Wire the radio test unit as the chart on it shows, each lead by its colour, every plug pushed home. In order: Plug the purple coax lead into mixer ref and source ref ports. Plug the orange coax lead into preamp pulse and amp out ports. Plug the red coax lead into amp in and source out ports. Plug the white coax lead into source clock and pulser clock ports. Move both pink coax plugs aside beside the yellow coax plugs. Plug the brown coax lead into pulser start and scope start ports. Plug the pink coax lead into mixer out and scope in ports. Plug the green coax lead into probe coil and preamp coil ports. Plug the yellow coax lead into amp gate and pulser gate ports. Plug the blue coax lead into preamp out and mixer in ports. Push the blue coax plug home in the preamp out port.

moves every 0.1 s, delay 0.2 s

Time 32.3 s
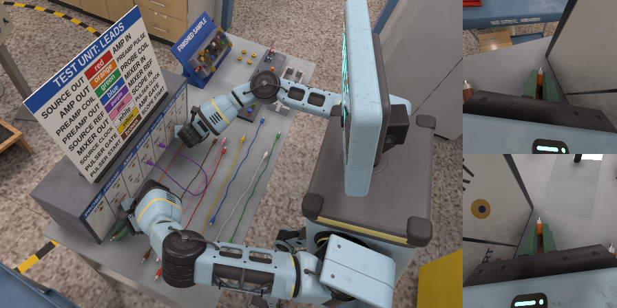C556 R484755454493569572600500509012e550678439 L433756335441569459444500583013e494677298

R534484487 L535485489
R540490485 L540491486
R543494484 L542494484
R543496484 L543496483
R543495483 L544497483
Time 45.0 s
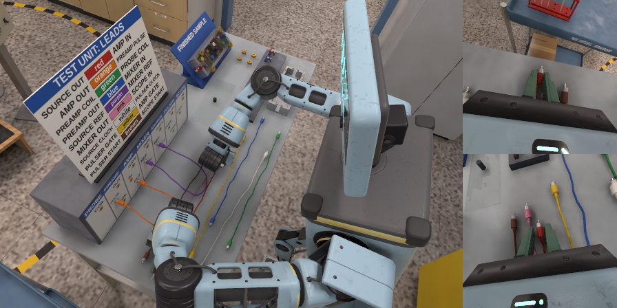C556 R521755428526569568593500464022e549672438 L469756307470569434409501542013e493673281

hold
R499502498
R500502500499500499478
hold
hold
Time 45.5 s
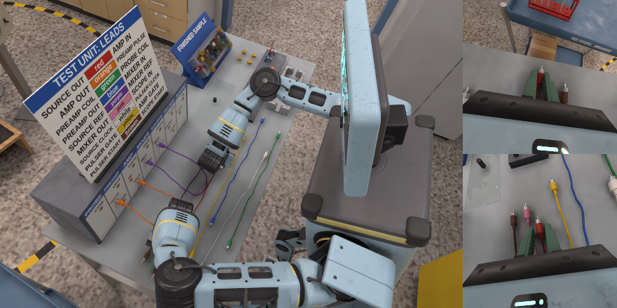C556 R521755426526569568593501464021e548673436 L469756307470569434409500542013e493673281

R501502500500500500500
hold
hold
hold
R502500499499498500500 L503497500500501500500
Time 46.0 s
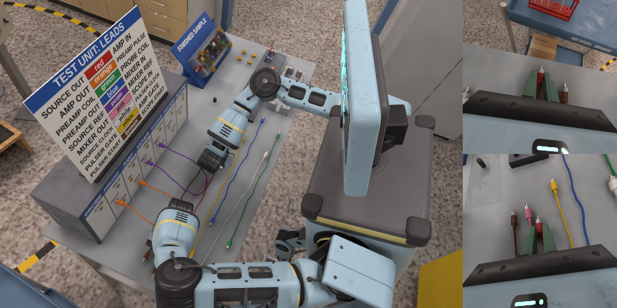C556 R521755426526569568593501464013e548673436 L469756307470569434409500542013e493673281

R504497498499496500500 L506494500500504500500
R507491496499492500500 L509488499500508500500
R508484495500488500500 L513483497500512500500
R509480493500485500500 L516479498500515500500
R508478493500483501500 L516478502500518500500
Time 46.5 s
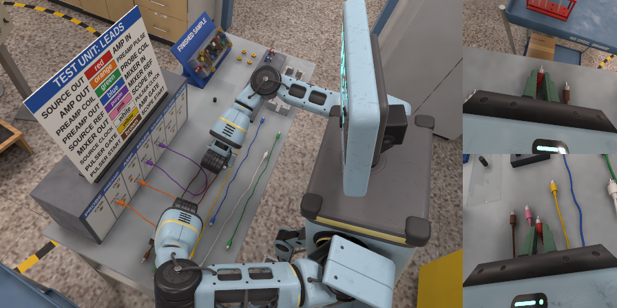C556 R522754425521570569595500470013e548671438 L471754307466569436412500547013e493671279

R500479494500482501500 L510477511500519500500
R490480496500481500500 L503477520500518499500
R481481497500481500500 L496479528499518499500
R475482497499481501500 L491480534500519500500
R472484497499481501500 L490481537500519500500
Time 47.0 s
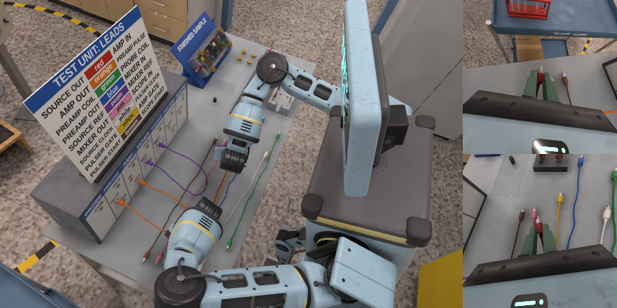C556 R523743421498570572600501502013e550659439 L478742311448570451431500573013e494661274

R472484498500481501500 L491482537500519500500
R472484498500482501500 L493482537500519500500
R472484497499482501500 L494482537500519500500e502485511
R472484496499481501500 L493481538501519500500e503484510
R473484496499481501500 L492480538501519500500e504485510
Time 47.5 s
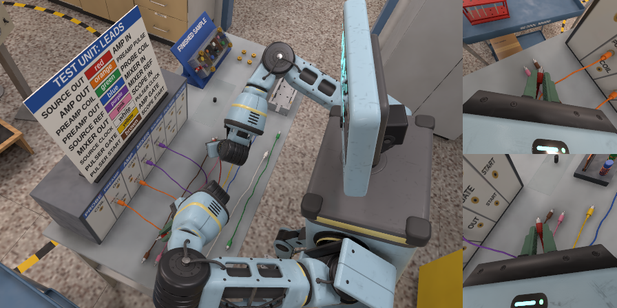C556 R509734420473570566593503536013e553651441 L474731330434570471461501592013e495654281

R474487496500481502500 L490483536500519500500
R473491496500481502500 L488487535500519500500
R473496496499481501500 L486494532500519500500
R472497496499481501500 L485499530501519500500
R472500496500481501500 L482506528501519500500
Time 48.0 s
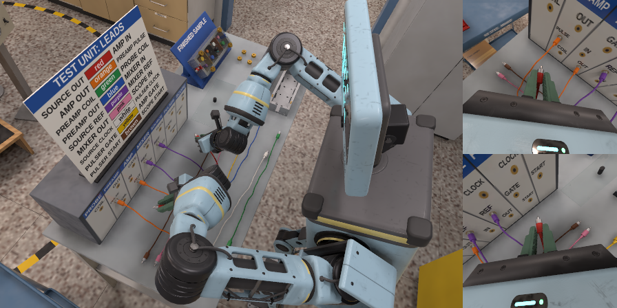C556 R494727419450570552575505566013e557645444 L470722350428570496495501600013e496647286

R471502496500482501500 L479511526500519500500
R472507496499483501500 L478514524500517500500
R474512496499485501500 L479515522501515500500
R479521498499490500500e495523504 L481513517501511500500
R483528500500494500500e493530503 L483511511500506500500e498507507
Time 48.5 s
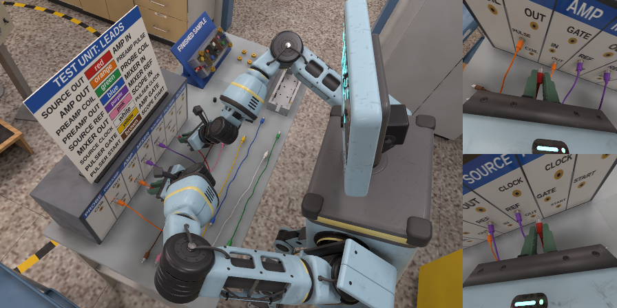C556 R479727417435569532549506587013e558647448 L460726365431570520529501596013e495650287

R486532501 L486510507500502500500
R488529500 L487507505
R493523500 L491507502
R496514500 L495505500
R499505500 L498502500
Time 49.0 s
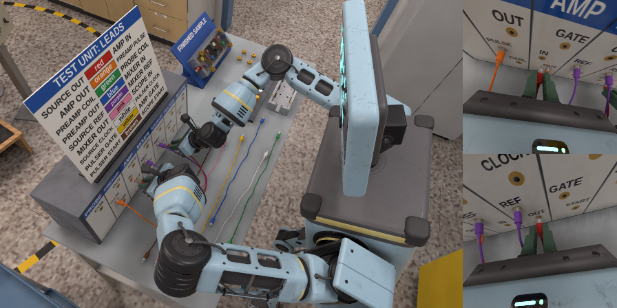C556 R470741417432569524540506592013e554661448 L451731372434569528539501592013e494655290

hold
hold
R500501500
L499500500
R498500501 L497500502
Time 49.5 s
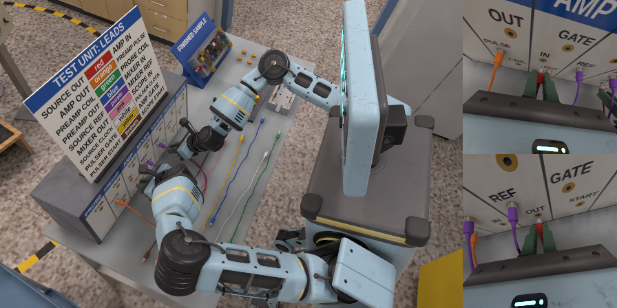C556 R469745417432569524540507592013e554664447 L450732372434569528539501592013e494656290

R496499502 L494500504
R493499503 L492500504
R491499504 L492500504
R489500505 L491499504
R487500506 L490500505500501500500
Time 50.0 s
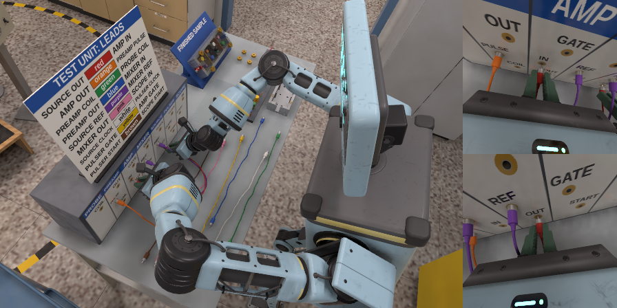C556 R468745418432569524540507592013e553664447 L448732373434570528539501592013e494656292

R484499508 L488500505
R483499509500500502500 L486499505
R485499507 L487499505
L491499504
R493500504 L494500503
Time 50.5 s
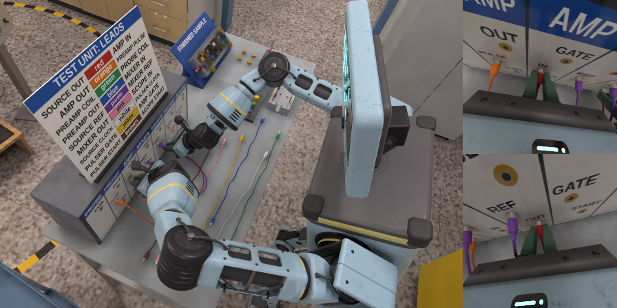C556 R465745419433570524540507592014e553665446 L445732374435571527539501592013e494657294

R496501503 L498500501
R496501502
hold
hold
R499501501 L500500501
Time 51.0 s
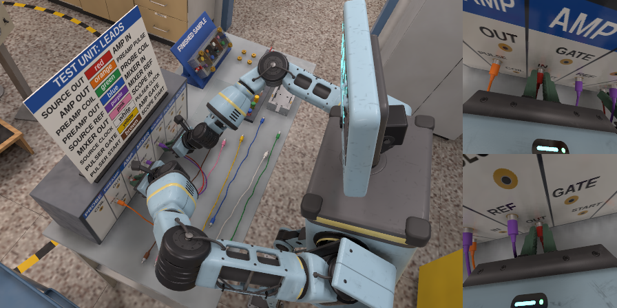C556 R464745419432570524539507592013e553665446 L445732374434570528539501592013e494657293

R502501500 L501500500
L502500500
hold
hold
R502501500500500499515 L502500500500500500515
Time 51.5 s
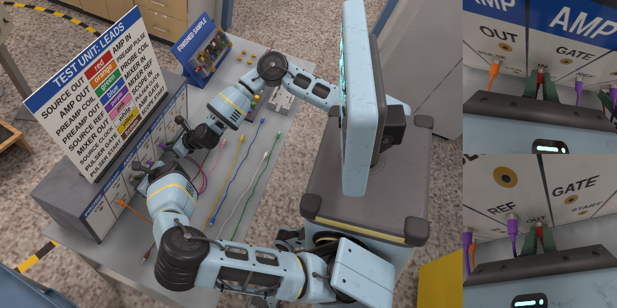C556 R465745419431569524539507592013e553665447 L445732374434569528539501592013e494657293

R502501500500500499509 L502500499500500500509
hold
hold
R502496499 L501499500
R507492498 L504497499
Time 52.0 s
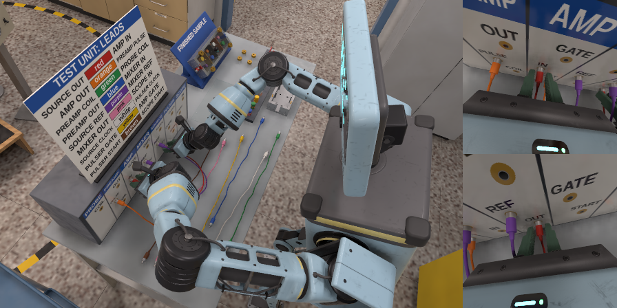C556 R465745419432569524539507592022e553665446 L446732374433569528539501592022e494657292

R515485496 L509491496
R524478493 L516485494
R530475492500501500500e511476509 L524480490500499500500e504480487
R534477492500502500500e511476508 L532478484
R535481494500505500500 L534480480500496500500
